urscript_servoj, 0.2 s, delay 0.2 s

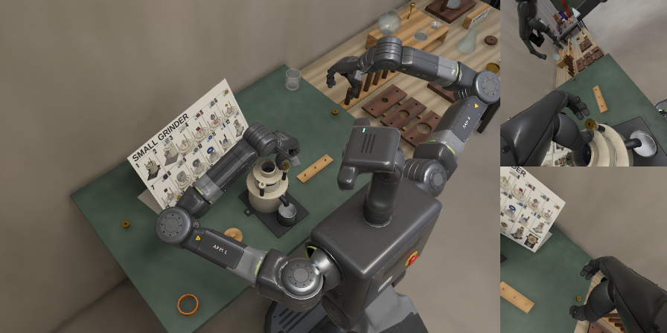R joints 143 77 -104 122 -88 83 -140, 409 -320 1091, 0 0 -100, 100 8 0, 60, tips 15 9 125, 24 84 126, 6 84 126, -10 41 66, -21 39 60. L joints 92 26 -68 116 90 -73 9, 362 -43 1004, 0 0 -100, -15 99 0, 26, tips 16 -26 124, 24 -67 125, 6 -67 125, -10 -41 60, -22 -40 54. Torso joints 230. Base. Camera -160 529 2078, 44 -37 -82, -65 -76 -1
servoj([2.4924, 1.3445, -1.8198, 2.1235, -1.5441, 1.4498, -2.4367]) # right
rq_move(95) # right
set_thumb([0.015, 0.009, 0.125]) # right
set_index([0.024, 0.084, 0.126]) # right
set_middle([0.006, 0.084, 0.126]) # right
set_ring([-0.010, 0.041, 0.066]) # right
set_little([-0.021, 0.039, 0.060]) # right
servoj([1.6111, 0.4463, -1.1874, 2.0199, 1.5730, -1.2794, 0.1616]) # left
rq_move(187) # left
set_thumb([0.016, -0.026, 0.124]) # left
set_index([0.024, -0.067, 0.125]) # left
set_middle([0.006, -0.067, 0.125]) # left
set_ring([-0.010, -0.041, 0.060]) # left
set_little([-0.022, -0.040, 0.054]) # left
set_torso([0.230])
set_base([0.000, 0.000, 0.0000])

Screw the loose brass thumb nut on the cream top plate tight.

servoj([2.4957, 1.3447, -1.8173, 2.1222, -1.5413, 1.4532, -2.4380]) # right
rq_move(93) # right
servoj([1.7079, 0.4239, -1.2736, 2.1385, 1.3204, -1.3514, 0.7790]) # left
rq_move(212) # left
set_thumb([0.015, -0.031, 0.124]) # left
set_index([0.023, -0.063, 0.125]) # left
set_middle([0.007, -0.063, 0.125]) # left
set_ring([-0.010, -0.040, 0.066]) # left
set_little([-0.021, -0.039, 0.060]) # left
set_torso([0.229])
